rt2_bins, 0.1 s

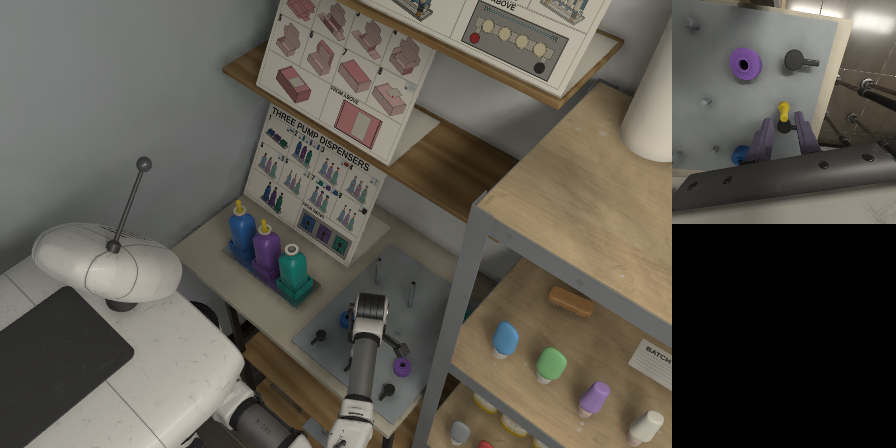R 556 -193 78, 0 1 -100, -94 -35 0, 30. Base. Camera 6 -603 1423, 46 43 -78, 67 -74 -1

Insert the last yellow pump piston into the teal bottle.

0 128 128 125 128 128 128 186 128 128 128
